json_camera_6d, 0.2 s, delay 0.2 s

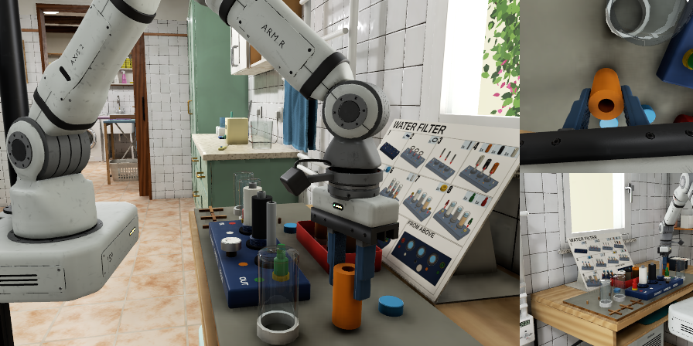R 117 144 525, 0 98 18, -51 -15 85, 37. Base. Camera 309, 0 -98 -18
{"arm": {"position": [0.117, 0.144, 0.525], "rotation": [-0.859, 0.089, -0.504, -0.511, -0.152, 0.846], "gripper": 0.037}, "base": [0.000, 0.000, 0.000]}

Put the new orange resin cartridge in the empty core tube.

{"arm": {"position": [0.117, 0.109, 0.518], "rotation": [-0.859, 0.090, -0.503, -0.511, -0.151, 0.846], "gripper": 0.026}, "base": [0.000, 0.000, 0.000]}
